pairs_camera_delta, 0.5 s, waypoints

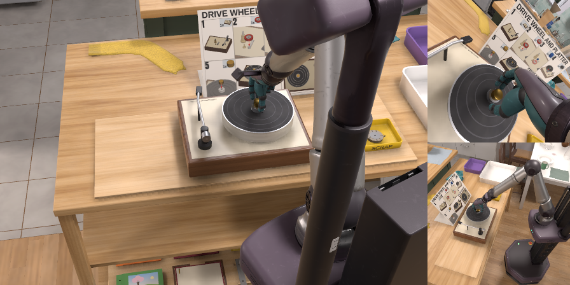R 128 -118 1511, 1 73 68, -21 -67 72, 46, tips 15 16 124, 24 77 125, 6 77 125, -10 40 66, -21 39 60. Base. Camera 1112, 0 -72 -69

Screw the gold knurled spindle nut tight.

position x=+0 y=-2 z=+0 rotation rx=+0.1 ry=-26.1 rz=-24.1 grip=+1 thumb thumb_x=+0 thumb_y=+0 thumb_z=+0 index index_x=+0 index_y=+0 index_z=+0 middle middle_x=+0 middle_y=+1 middle_z=+0 ring ring_x=+0 ring_y=+0 ring_z=+0 little little_x=+0 little_y=+0 little_z=-1 | base forward=+0 left=+0 turn_left=+0.0
